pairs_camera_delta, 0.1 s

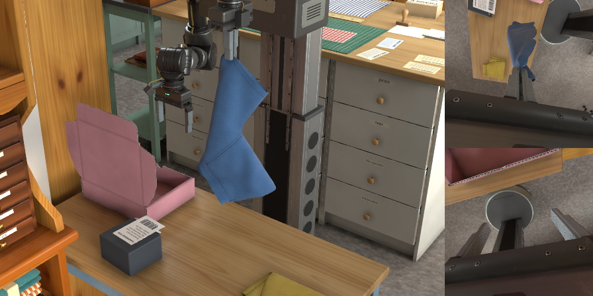R -149 -77 2127, 0 88 47, -77 -30 57, 110. L 19 -225 1636, 0 88 48, 64 -37 68, 3. Base. Camera 1109, 0 -88 -47

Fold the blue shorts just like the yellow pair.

R: position x=+0 y=+0 z=+0 | L: position x=+0 y=+0 z=+0 grip=-3
